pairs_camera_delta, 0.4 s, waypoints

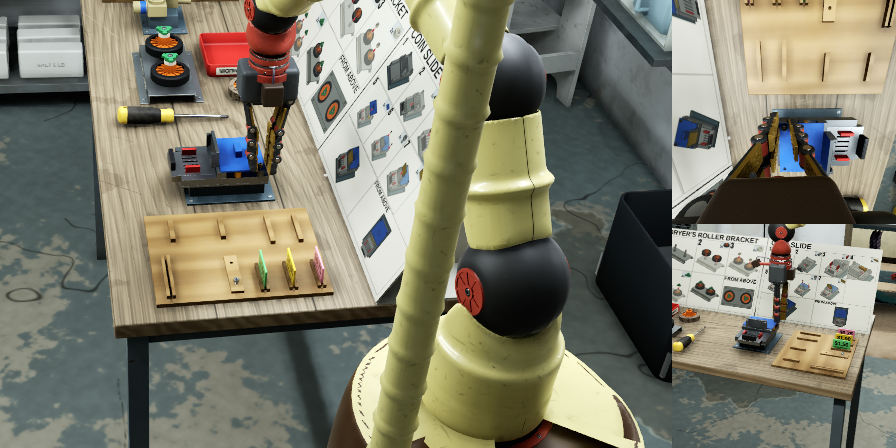R -123 -108 1857, -10 80 60, -96 8 -26, 16. Base. Camera 1113, 10 -80 -60

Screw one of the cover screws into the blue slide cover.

position x=+0 y=+0 z=-2 rotation rx=+0.1 ry=-0.1 rz=+0.0 grip=-9
